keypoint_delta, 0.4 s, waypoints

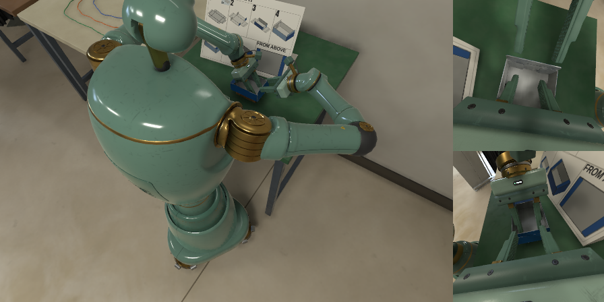R 110 843 782, -69 54 48, 57 0 82, 45. L 71 891 810, 46 83 -32, -57 -1 -82, 41. Base. Camera 942, -5 86 50, 100 6 0

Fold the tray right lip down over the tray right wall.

R497501503 L501509500499501500499501500
